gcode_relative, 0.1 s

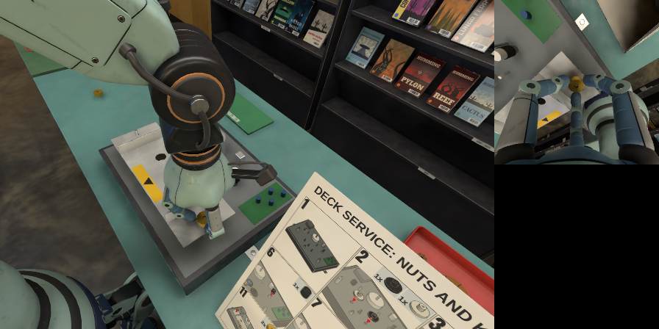R 257 -93 913, 0 0 -100, -96 -26 0, 26, tips 0 -21 146, 18 10 145, -19 10 145. Base. Camera 138 -286 1295, 49 45 -75, 72 -69 6

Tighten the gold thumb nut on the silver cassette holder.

G91 G1 X0.1 Y0.0 Z1.4 A0.0 B0.0 C5.0 S29.9
M100 (index) 0.2 1.1 0.0
M100 (middle) -0.2 1.1 0.0
